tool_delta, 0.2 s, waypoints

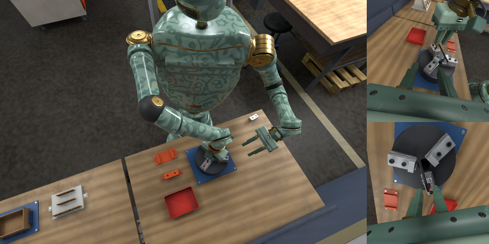R 120 878 247, -9 99 -11, 75 0 -66, 22. L 293 833 274, -80 49 -33, -38 1 93, 42. Base. Camera 1029, -1 89 45, 100 1 0

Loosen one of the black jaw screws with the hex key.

R501501509499500497500 L500500500500500500499 B500500500
